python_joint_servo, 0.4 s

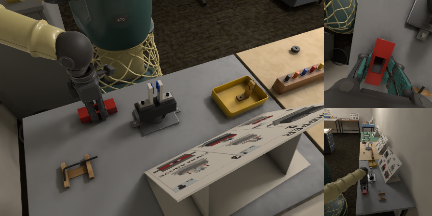R joints 130 43 53 120 -69 -71 -31, 622 -160 26, 0 0 -100, 100 10 0, 37. Torso joints 465. Camera 1069 -88 601, -55 17 -81, 30 96 0
arm.servo_j([2.266, 0.758, 0.934, 2.101, -1.196, -1.238, -0.548])
arm.gripper.move(0.037)
torso.move(0.465)

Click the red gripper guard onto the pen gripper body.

arm.servo_j([2.298, 0.757, 0.953, 2.085, -1.154, -1.273, -0.565])
arm.gripper.move(0.000)
torso.move(0.464)
